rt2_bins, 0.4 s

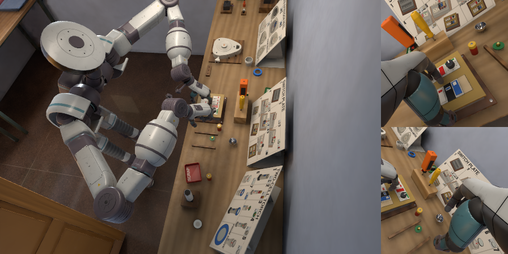R 638 -50 255, 0 0 -100, 84 54 0, 41, tips 21 16 153, 21 101 155, 9 54 93. L 575 190 79, -8 0 -100, -100 -3 8, 48, tips 21 -11 153, 21 -104 154, 9 -54 93. Base. Camera 845 -699 1335, -21 48 -85, 97 20 -13

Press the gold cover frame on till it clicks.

0 128 128 128 128 128 128 167 128 128 128 128 128 128 128 128 128 128 128 130 128 128 128 153 128 127 127 128 129 127 128 128 128 128 128 128
